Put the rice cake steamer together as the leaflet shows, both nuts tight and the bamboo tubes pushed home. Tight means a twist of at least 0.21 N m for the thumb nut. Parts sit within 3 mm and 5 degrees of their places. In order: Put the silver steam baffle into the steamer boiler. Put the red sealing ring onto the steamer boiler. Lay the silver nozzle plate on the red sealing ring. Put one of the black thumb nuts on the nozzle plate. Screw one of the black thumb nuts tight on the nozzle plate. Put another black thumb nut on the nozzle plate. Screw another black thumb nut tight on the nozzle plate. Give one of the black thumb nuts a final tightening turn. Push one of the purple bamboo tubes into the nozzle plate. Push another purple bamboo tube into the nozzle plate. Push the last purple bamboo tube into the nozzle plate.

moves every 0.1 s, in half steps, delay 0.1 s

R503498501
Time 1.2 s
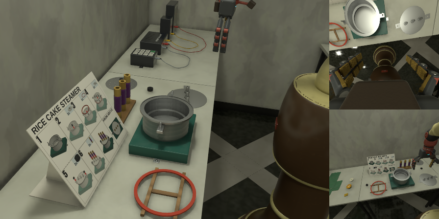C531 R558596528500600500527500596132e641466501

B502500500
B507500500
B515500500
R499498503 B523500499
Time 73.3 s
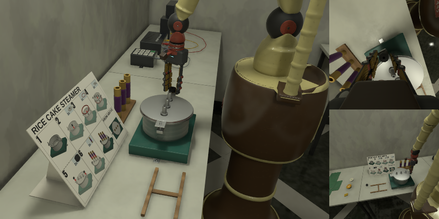C531 R518649540500600500587501450041e562485535

R503498501500384500500
R503498501500384500500
R503498501500384500500
R503496501500384500500
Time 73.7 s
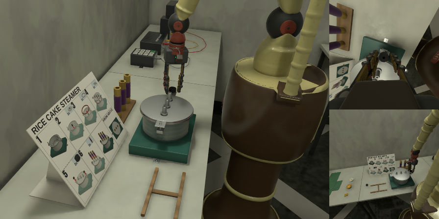C531 R517649541500600500596500529041e562485535

R501496502500384500500
R501496502500384500500
R502496504502384499500
R504496503502392499500
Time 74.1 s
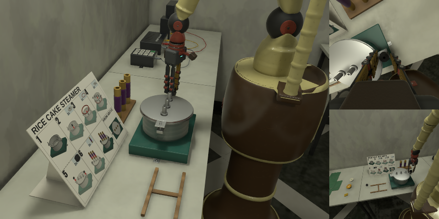C531 R516649541500600500544500590041e562485535

R503496501500404500500
R503498501500424500500
R503498501500446500500
R503496501500468500500
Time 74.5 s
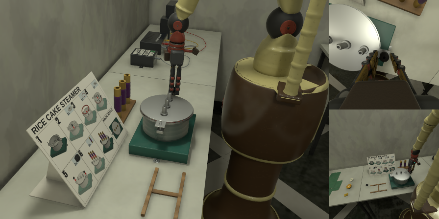C531 R515649540500600500478500598041e562485535

hold
hold
R503498501
hold
R501498502
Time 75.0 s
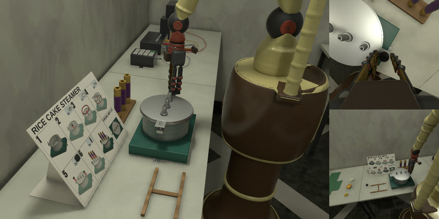C531 R515648540500600500465500594041e562485535

hold
R499498503
hold
hold
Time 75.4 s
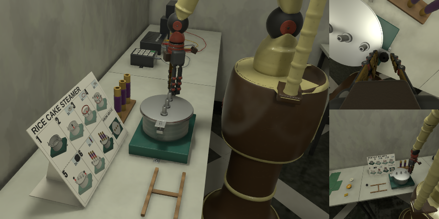C531 R515649540500600500465500594041e562485535

hold
R503496501500500500460
hold
hold
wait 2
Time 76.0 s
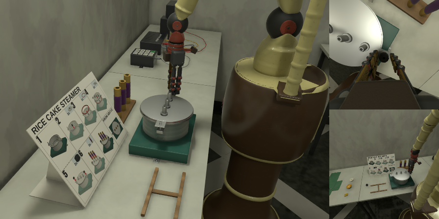C531 R515649540500600500465500594036e562485535

hold
hold
hold
hold
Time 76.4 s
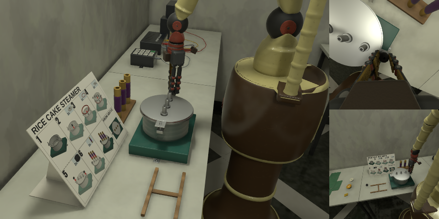C531 R515649540500600500465500594029e562485535

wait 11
R503498501
hold
hold
R503498501500504500500
R503498501500514500500
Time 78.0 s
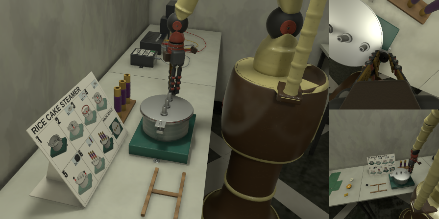C531 R515649540500600500465500594028e562485535

R503498501498526501500
R503498501498532501500
R503496501500534500500
R503496501500534500500
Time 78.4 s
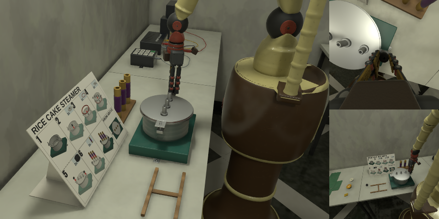C531 R515649540500600500482500598028e562485535

R503496501500534500500
R503496501500532500500
R503496501498532501500
R503496501498532501500
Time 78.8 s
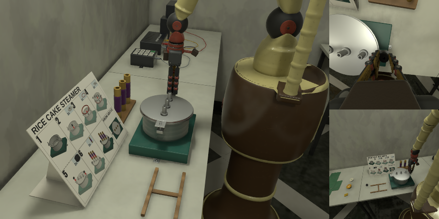C531 R515649541500600500503500600028e562485535

R503496501500534500500
R503496501501534502500
R503496501501532502500
R503496501500532500500
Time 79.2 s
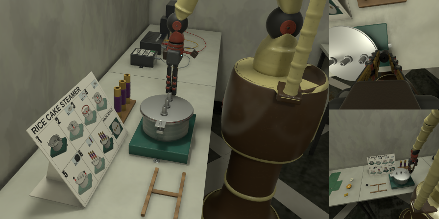C531 R515649541500600500526500597028e562485535

R503496501498532501500
R504496503498534501500
R503496501500534500500
R503496501500532500500
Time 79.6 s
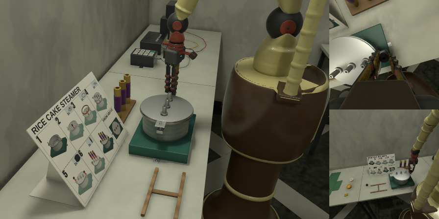C531 R515649541500600500547500588028e562485535

R503496501500528500500
R503496501500518500500
hold
hold
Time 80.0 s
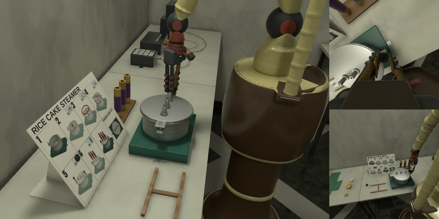C531 R516649541500600500563500578028e562485535

R503496501500508500500
R504496503500534500500
R504496503500558500500
R504496503501570502500
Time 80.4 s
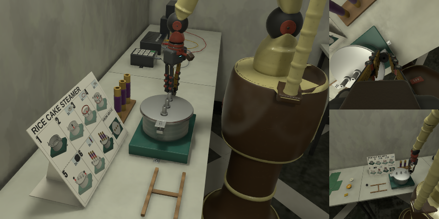C531 R516649541500600500574500567028e562485535

R503496501501572502500
R503496501500572500500
R503496501498572501500
R503496501501572502500
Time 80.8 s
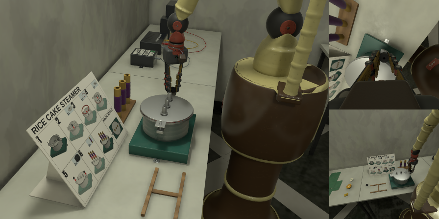C531 R517649541500600500596500528028e562485535

R503496501501572502500
R503496501498572501500
R503496501498574501500
R503496501501574502500
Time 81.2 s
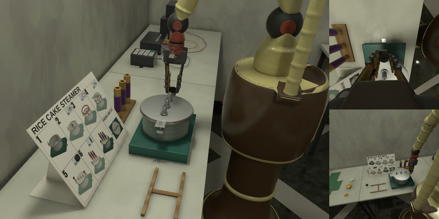C531 R517649541500600500598500478028e562485535

R503496501501572502500
R503496501501572502500
R503496501501572502500
R503496501501564502500
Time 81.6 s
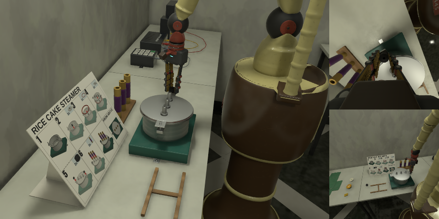C531 R518649540500600500574500433028e562485535

R504496503501538502500
hold
R504496503500502500500
hold
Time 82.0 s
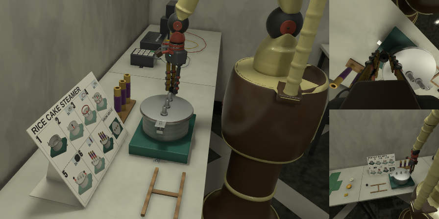C531 R518649540500600500551500414028e562485535

hold
R503496501500500500516
hold
hold
hold
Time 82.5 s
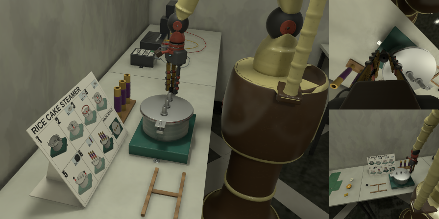C531 R518649540500600500551500414028e562485535

hold
hold
hold
hold
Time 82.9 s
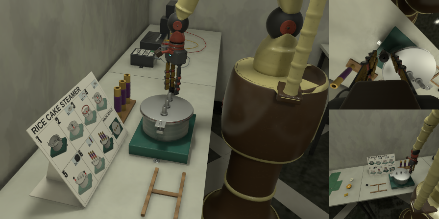C531 R518649540500600500551500414044e562485535

hold
hold
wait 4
R503498501500492500500
R501498502500470500500
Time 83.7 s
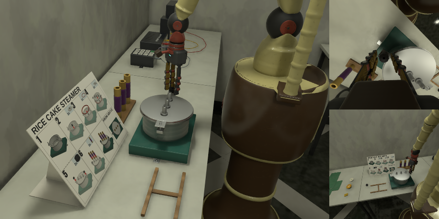C531 R518649540500600500552500415044e562485535

R501498502500448500500
R501496502500436500500
R503496501500434500500
R503496501500434500500
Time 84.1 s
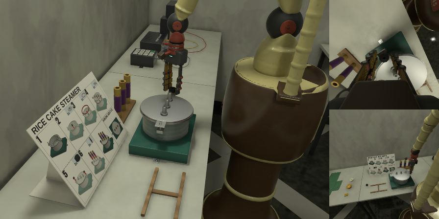C531 R518649540500600500578500438044e562485535

R503498501500434500500
R503498501500434500500
R503498501500434500500
R503496501500434500500
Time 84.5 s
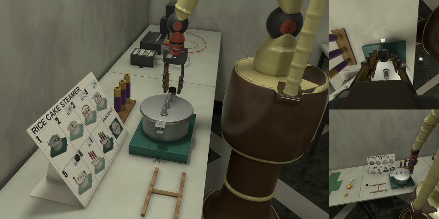C531 R517649541500600501598500480044e562485535

R501496502500434500500
R501496502500436500500
R502498504500436500500
R504498503500434500500
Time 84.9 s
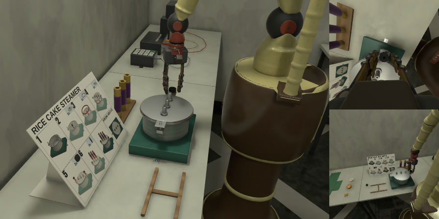C531 R517649541500600501597500526044e562485534

R503496501500434500500
R503496501500434500500
R501496502500434500500
R504498503500436500500
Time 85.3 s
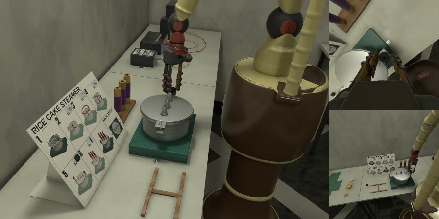C531 R516649541500600501574499567044e562485534

R501496502500436500500
R503496501500434500500
R501496502500434500500
R503498501500434500500
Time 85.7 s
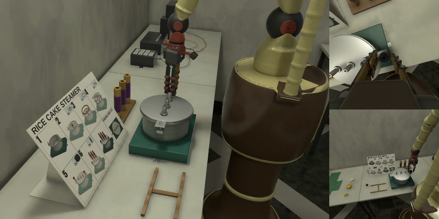C531 R515649541500600501531499595044e562485535

R503498501500434500500
R503498501500434500500
R503496501500436500500
R503496501500436500500
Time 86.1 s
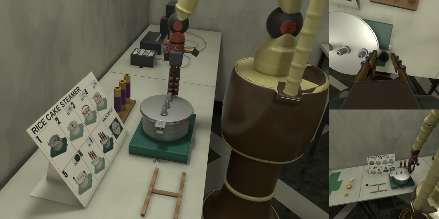C531 R515649540500600501491499600044e562485535

R503498501500434500500
R503498501500442500500
R503498501500466500500
R501496502500488500500
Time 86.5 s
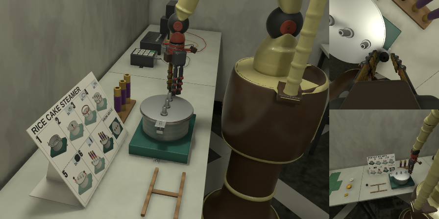C531 R515649540500600501450499586044e562485535

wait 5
R503498501500500500460
R503498501500500500460
R503496501500500500460
R503496501
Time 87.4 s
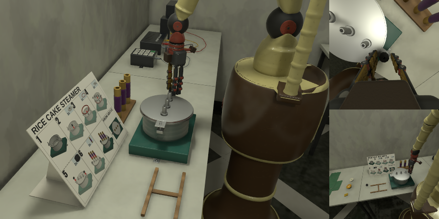C531 R515649540500600501449499586044e562485535

hold
R504498503500500500460
hold
hold
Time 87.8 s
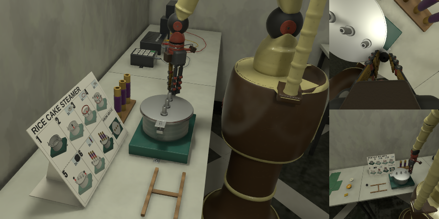C531 R515649540500600501449499586030e562485535

hold
hold
hold
R503496501
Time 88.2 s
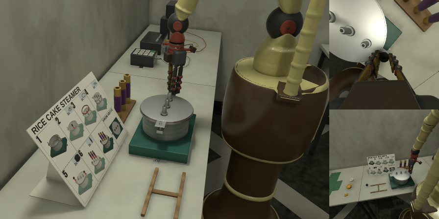C531 R515649540500600501449499586029e562485535

hold
hold
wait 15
R503496501498510501500
R503496501498540501500
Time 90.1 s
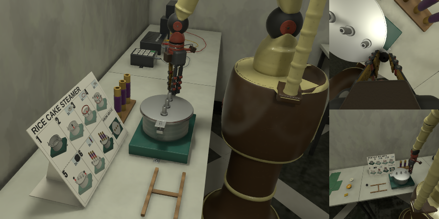C531 R515649540500600501449499586029e562485535

R503496501500568500500
R503496501500582500500
R503496501499584503500
R503496501499586503500
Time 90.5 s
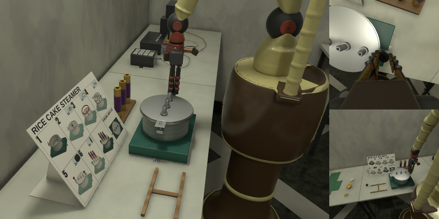C531 R515649540500600501501499600029e562485535

R503496501500586500500
R503496501500584500500
R504496503500584500500
R504496503500584500500
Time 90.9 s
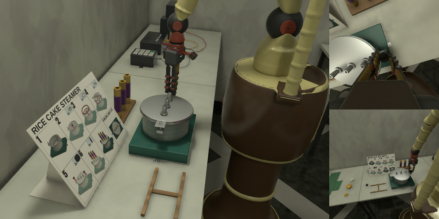C531 R516649541500600501551499586029e562485535

R503496501501586502500
R503496501501586502500
R503496501500584500500
R504496503498584501500
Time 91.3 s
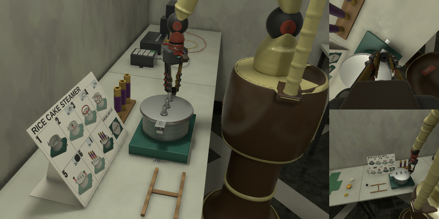C531 R516649541500600501591499542029e562485535

R504496503501584502500
R504496503501586502500
R503496501500586500500
R502496499500584500500
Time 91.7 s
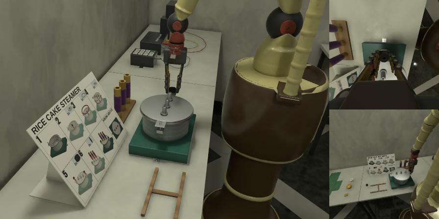C531 R517649541501600500597499476029e562485535

R502496499501584502500
R502496499500584500500
R503496501500586500500
R503496501501576502500
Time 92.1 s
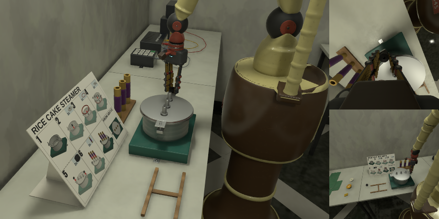C531 R518649540501600500573499431029e562486535

R501496502500546500500
hold
hold
R503498501500500500515
